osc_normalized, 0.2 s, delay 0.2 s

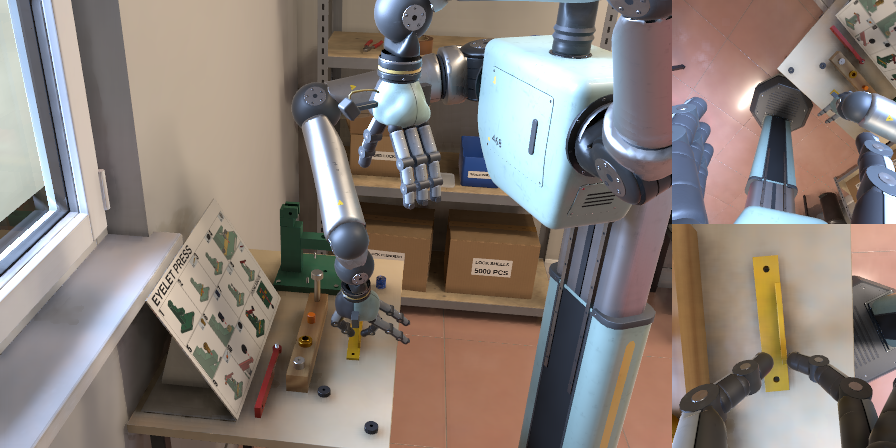R 348 -164 47, -17 -31 -94, -92 38 4, 11, tips 0 -19 144, 23 101 131, 0 10 144, -23 101 131. L 402 113 543, 1 0 -100, 24 -97 0, 126, tips 0 76 145, 23 -74 147, 0 -74 147, -23 -74 147. Base. Camera 746 970 944, -26 -85 -47, -96 28 1

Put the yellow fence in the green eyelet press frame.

[-0.001, -0.001, -0.037, 0.005, -0.002, -0.001, 0.70, 0.000, 0.000, 0.000, 0.000, 0.000, 0.000, 0.000, 0.000, 0.000, 0.000, 0.000, 0.000, 0.000, 0.000, 0.000, 0.000, 0.000, 0.000, -1.00, 0.000, 0.000, 0.000, 0.000, 0.000, 0.000, 0.000, 0.000, 0.000, 0.000, 0.000, 0.000, 0.000, 0.000, 0.000]
